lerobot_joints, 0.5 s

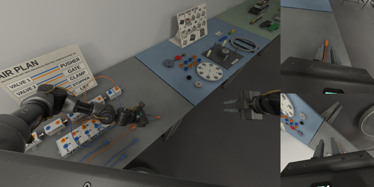R joints 62 71 -67 126 -62 -18 39, 471 -345 248, 41 28 -87, -89 -6 -45, 22. L joints 54 26 -112 96 8 -22 -118, 472 -15 54, 39 -72 -58, -88 -48 0, 22. Torso joints 886. Base. Camera 123 9 752, 59 8 -81, 14 -99 0
{"right_j1.pos": 62.1, "right_j2.pos": 71.1, "right_j3.pos": -67.3, "right_j4.pos": 126.5, "right_j5.pos": -62.4, "right_j6.pos": -17.7, "right_j7.pos": 39.5, "right_grip.pos": 20, "left_j1.pos": 54.2, "left_j2.pos": 25.6, "left_j3.pos": -111.9, "left_j4.pos": 95.6, "left_j5.pos": 7.9, "left_j6.pos": -21.7, "left_j7.pos": -118.4, "left_grip.pos": 20, "t1.pos": 885.8, "forward.pos": 0.0, "left.pos": 0.0, "turn_left.pos": 0.0}

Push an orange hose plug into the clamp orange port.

{"right_j1.pos": 62.1, "right_j2.pos": 71.2, "right_j3.pos": -67.3, "right_j4.pos": 126.4, "right_j5.pos": -62.3, "right_j6.pos": -17.7, "right_j7.pos": 39.4, "right_grip.pos": 20, "left_j1.pos": 53.6, "left_j2.pos": 24.9, "left_j3.pos": -111.9, "left_j4.pos": 94.3, "left_j5.pos": 8.3, "left_j6.pos": -21.5, "left_j7.pos": -118.7, "left_grip.pos": 20, "t1.pos": 885.8, "forward.pos": 0.0, "left.pos": 0.0, "turn_left.pos": 0.0}
